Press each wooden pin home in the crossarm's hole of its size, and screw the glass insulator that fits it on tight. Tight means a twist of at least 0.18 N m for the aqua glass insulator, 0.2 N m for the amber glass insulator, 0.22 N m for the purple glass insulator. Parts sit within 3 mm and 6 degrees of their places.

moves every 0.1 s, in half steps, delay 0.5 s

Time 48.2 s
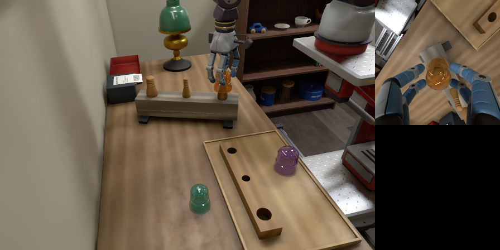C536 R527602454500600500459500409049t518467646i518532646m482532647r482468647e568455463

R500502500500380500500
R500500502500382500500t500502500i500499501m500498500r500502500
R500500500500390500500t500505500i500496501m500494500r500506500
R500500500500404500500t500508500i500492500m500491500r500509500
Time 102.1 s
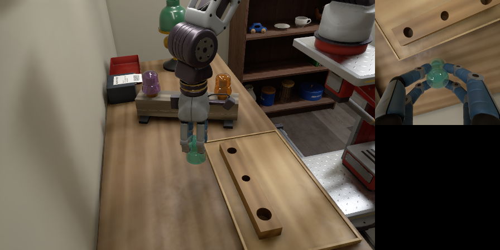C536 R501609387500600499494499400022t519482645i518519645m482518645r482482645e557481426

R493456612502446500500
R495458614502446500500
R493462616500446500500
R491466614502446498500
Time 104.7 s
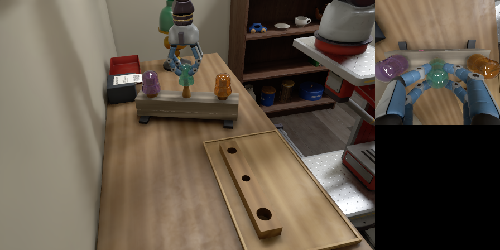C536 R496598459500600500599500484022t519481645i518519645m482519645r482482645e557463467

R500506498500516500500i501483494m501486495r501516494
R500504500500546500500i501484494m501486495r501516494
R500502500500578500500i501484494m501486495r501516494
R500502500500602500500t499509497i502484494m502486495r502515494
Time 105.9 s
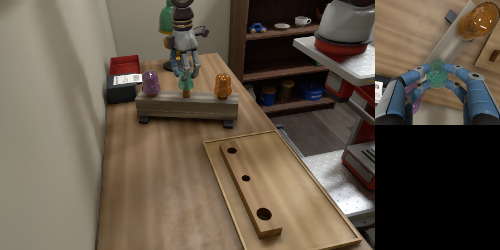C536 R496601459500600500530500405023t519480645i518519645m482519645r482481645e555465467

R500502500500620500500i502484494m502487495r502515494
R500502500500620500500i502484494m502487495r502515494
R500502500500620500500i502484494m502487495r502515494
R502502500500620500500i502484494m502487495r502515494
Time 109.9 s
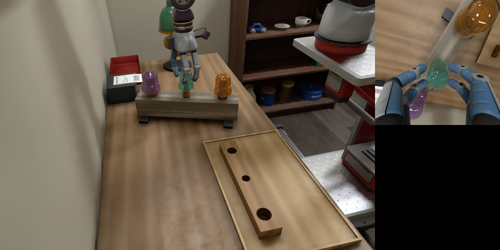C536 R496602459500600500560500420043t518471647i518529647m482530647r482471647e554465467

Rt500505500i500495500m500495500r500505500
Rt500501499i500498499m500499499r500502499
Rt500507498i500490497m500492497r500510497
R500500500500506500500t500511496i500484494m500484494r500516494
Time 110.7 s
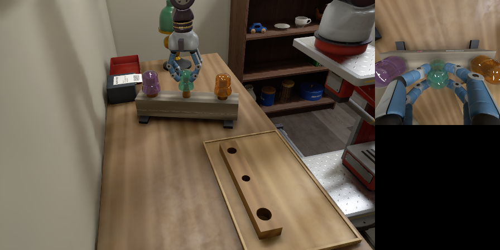C536 R496602459500600500599500484025t518480646i518521647m482522647r482479646e554466467

R498500500500618500500i500486495m500486495r500514495
R498500500500620500500t500511496i500484494m500484494r500516494
R500500500500620500500t500512495i500482493m500482493r500518493
R500500500500620500500t500513495i500481493m500481493
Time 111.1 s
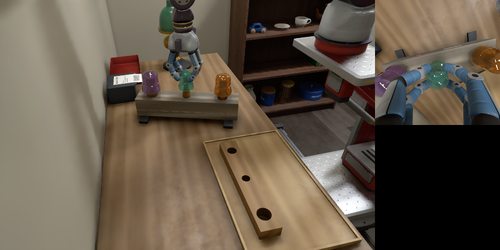C536 R496603459500600500586500449022t518481646i518519646m482520646r482480646e554466467

R500498500500620500500r500518493
R500498500500620500500
R500498500500620500500
R500498500500620500500
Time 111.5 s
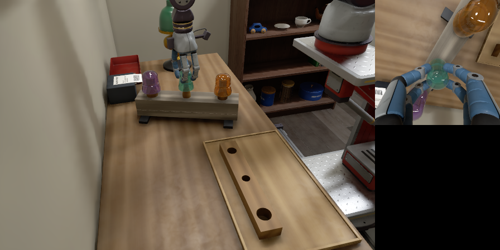C536 R496603459500600500521500402022t519481646i518519646m482520646r482481646e554466467

R500498500500620500500
R500498500500620500500
R500498500500620500500
R500498500500620500500
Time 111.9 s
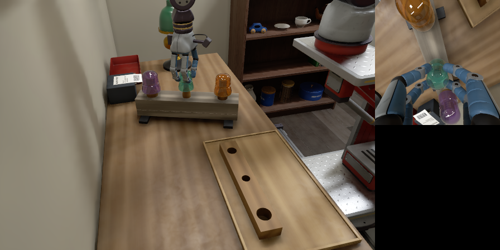C536 R496603459500600500441500419021t519482646i518519646m482520646r482481646e554466467

R500498500500620500500
R500498500500620500500
R500498500500620500500
R500498500500620500500
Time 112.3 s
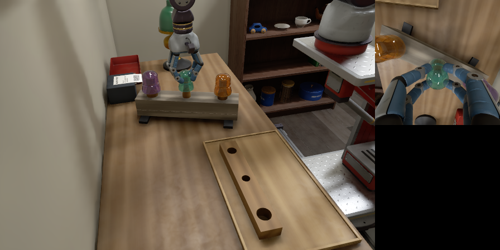C536 R496603459500600500401500490021t519482646i518519646m482520646r482481646e553466467

R500498500500620500500
R500498500500618500500t499509497i500486495m500486495r500514495
R500498500500604500500t500503499i500495499m500495499r500505499
R500500500500586500500t500499500i500501500m500501500r500499500
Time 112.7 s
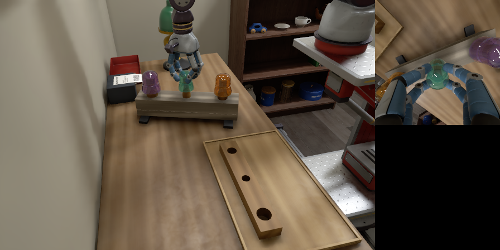C536 R496603459500600500426500567021t519482646i518519646m482520646r482481646e553466467

R500500500502554500500
Ri500501500
R500500498500480500500t500499500m500501500r500499500
R500500500500446500500t500497500i500503500m500502500r500497500
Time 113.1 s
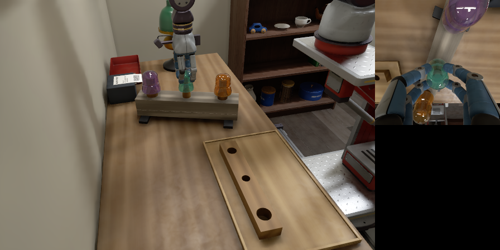C536 R496604459500600500496500600022t519481646i518519646m482520646r482480646e553466467

R500500500500414500500t500492500i500507500m500507500r500493500
R500500500500394500500t500490500i500509499m500509500r500493500
R500500500500382500500t500493500i500506500
R500498500500380500500t500498500m500503500
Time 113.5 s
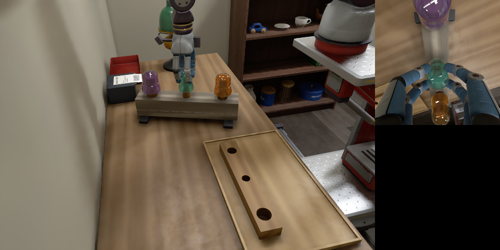C536 R496604459500600500515500599026t519480646i518521647m482522646r482479646e553466467

R500498500500380500500
R500500500500380500500m500499500
R500500500500380500500
R500500500500380500500
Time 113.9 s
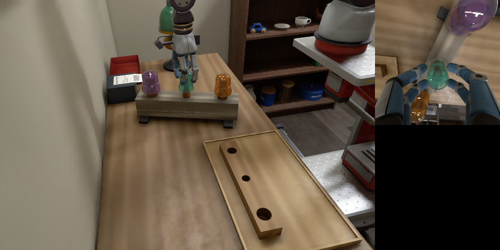C536 R496604459500600500449499586043t519470646i518529646m482529646r482472646e553466467

R500500500500382500500
R500500500500382498500
R500500500500380498500
R500500500500380500500
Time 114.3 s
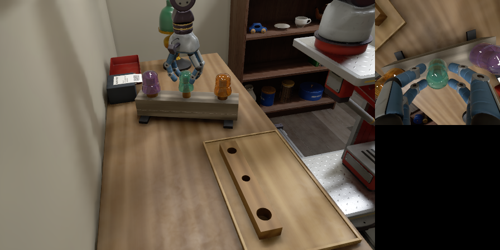C536 R496603459499600500402499519043t519471646i518530647m482530646r482471646e554466467

R500500500500380500500
R500500500500380500500
R500500500500380500500
R500500500500380500500
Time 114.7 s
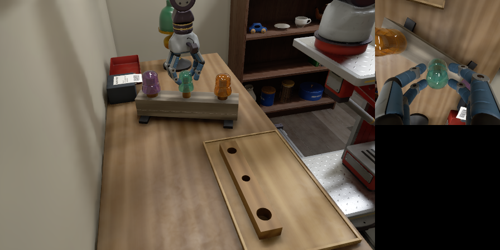C536 R496603459500600500420500440043t519471646i518530647m482530646r482471646e553466467

R500500500500380500500
R500500500500382500500
R500500498500382500500
R500500498500382500500t500501500i500498500m500499500r500501500
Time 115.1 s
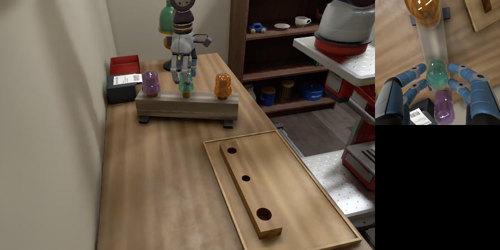C536 R496603459500600500491500400043t519471646i518530647m482530646r482471646e553466467

R500500500500388500500t500505500i500495500m500495500r500505500
R500500502500402500500t500508500i500491500m500492500r500508500
R500500502500440500500t500510500i500489500m500489500r500511500
R500502500500476500500t499502499i500496499m500496499r500503499
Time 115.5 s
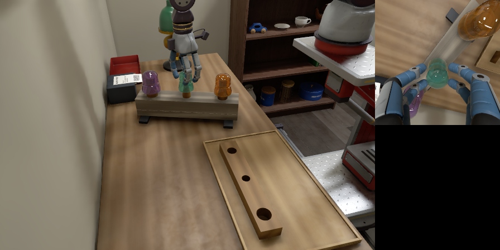C536 R496603458500600500567500426043t519471646i518530647m482530646r482471646e553466467

Rt499505498i500491497m500491497r500508497
Rt500507497i500487495m500488496r500512496
Rm500489497
R500498500500516500500t500508498i500487496m500489497r500512497
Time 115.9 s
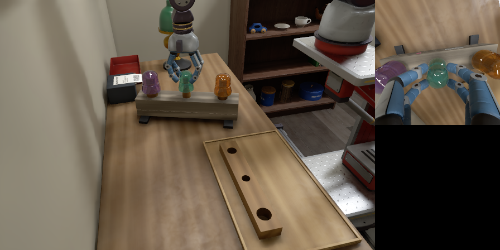C536 R496603459500600500598500482029t519478646i518523647m482523646r482478646e553466467

R498498500500546500500
R500500500500578500500
R500500500500602500500
R500500500500616500500i500487496
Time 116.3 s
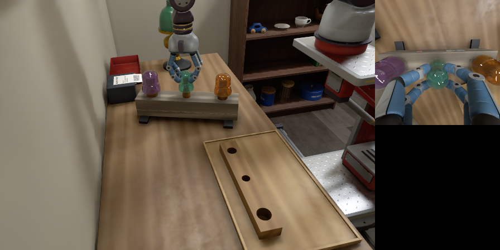C536 R496604459500600500599500484025t519480645i518520646m482520645r482481645e553466467

R500500500500620500500t500509497i500485495m500487495r500513495
R502500500500620500500t500510496i500483494m500485494r500515494
R502500500500620500500t500511496i500482494m500484494r500516494
R502500500500620500500
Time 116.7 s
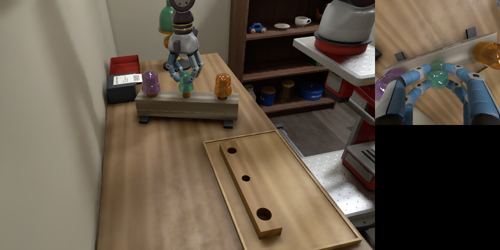C536 R496604459500600500580500440024t519480646i518520646m482520646r482481646e553466467

R500500500500620500500
R500500500500620500500i500483493
R500500500500620500500
R500500500498620500500
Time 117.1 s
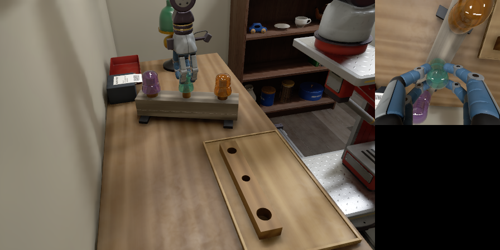C536 R496604459500600500509500400023t519480645i518520646m482519645r482481646e553466467

R498500500498620500500
R498500500500620500500
R498500500500620500500
R500500500500620500500
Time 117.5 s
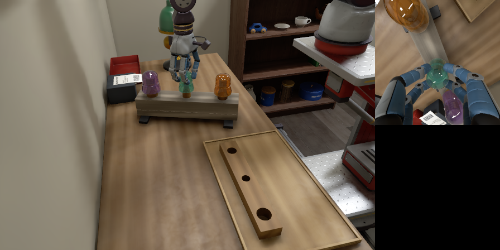C536 R496604459500600500432500426023t519480645i518519646m482519645r482481646e553466467

R500500500500620500500
R500500500500620500500
R500500500500620502500
R500500500500620502500
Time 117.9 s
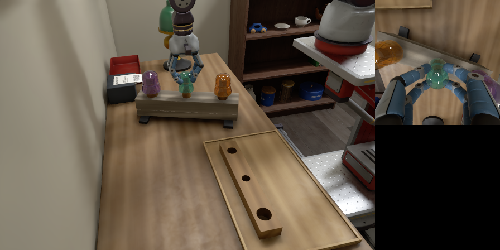C536 R496604459500600500400500501023t519480645i518519646m482519645r482481646e553467467

R500500500500620500500
R500500500500612500500t500506498i500491497m500492497r500508497
R500500500500596500500t500499500i500499500m500499500r500501500
R500500500500570500500i500501500m500501500r500499500
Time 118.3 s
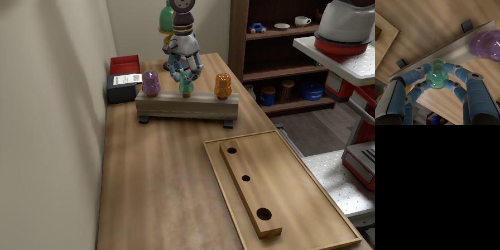C536 R496605459500600500434500575023t519480645i518519646m482519645r482481646e553467467

R498500500500538500500
R498500500500500500500t500499500i500501500m500501500
R498500500500464500500m500501500r500499500
R500500500500430500500t500495500i500505500m500505500r500495500
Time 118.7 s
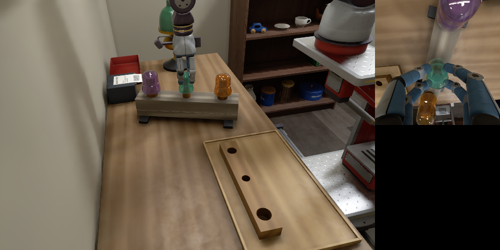C536 R496605459500600500504500600024t519480646i518520646m482519645r482480646e553467467

R500500500500402500500t500493500i500508500m500509500r500491500
R500500500500386500500m500510500
R500500500500380500500i500504500m500506500r500495500
R500500500500380500500t499499501m500502501
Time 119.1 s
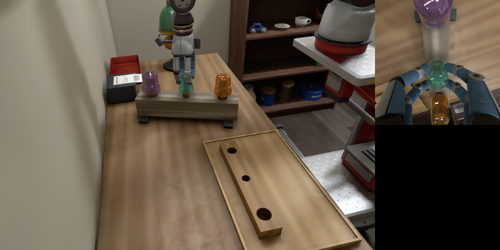C536 R496605459500600500511500599028t519478646i518522646m482521646r482479646e553467467

R500500500500380500500m500499501r500500501
R500500500500380500500
R502500500500380500500
R502500498500380500500
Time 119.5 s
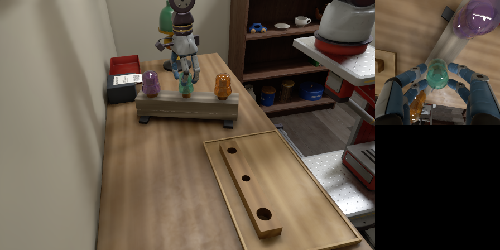C536 R496605459500600500440500580042t519471646i518529646m482530646r482471646e553467467

R500500498500380500500
R500500498500380500500
R500500500500382500500
R500500500500382500500
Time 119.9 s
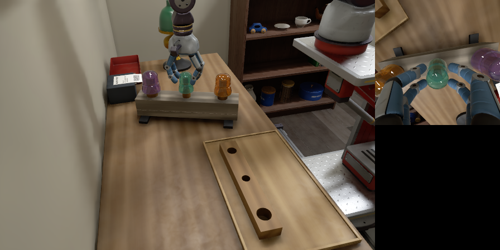C536 R496605459500600500400500509042t518471647i518529646m482529647r482470647e553467467

R500500500500380500500
R500500500500380500500
R500500500500380500500
R500500502500380500500
